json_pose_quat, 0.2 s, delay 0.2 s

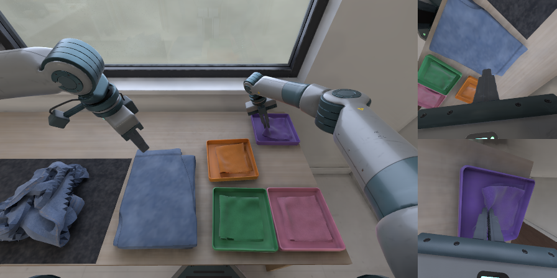R 767 -293 33, -1 -42 -91, -1 -91 42, 4. L 450 192 258, 13 -13 -98, 69 72 0, 0. Base. Head 0 49. Camera 135 1 655, 66 0 -76, 0 -100 0
{"right": {"position": [0.767, -0.293, 0.033], "rotation": [0.214, 0.977, -0.007, -0.004], "gripper": 0.004}, "left": {"position": [0.450, 0.192, 0.258], "rotation": [0.082, 0.371, 0.924, -0.035], "gripper": 0.000}, "base": [0.000, 0.000, 0.000], "head": [0.000, 0.851]}

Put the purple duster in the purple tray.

{"right": {"position": [0.766, -0.292, 0.031], "rotation": [0.202, 0.979, -0.008, 0.001], "gripper": 0.038}, "left": {"position": [0.449, 0.192, 0.258], "rotation": [0.082, 0.371, 0.924, -0.034]}}
